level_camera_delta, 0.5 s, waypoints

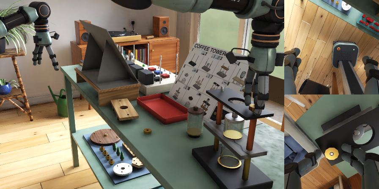R 279 279 661, 0 100 0, 14 0 99, 42, tips 0 -30 146, 12 29 146, -12 29 147. L -430 332 1255, 0 100 0, 77 0 -63, 126, tips 0 75 145, 12 -74 147, -12 -74 147. Base. Camera 525, 0 36 93, 100 0 0

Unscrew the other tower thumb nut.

R500500501500627500500t500500500i500500500m500500500 L500500500500500500500 B500500500
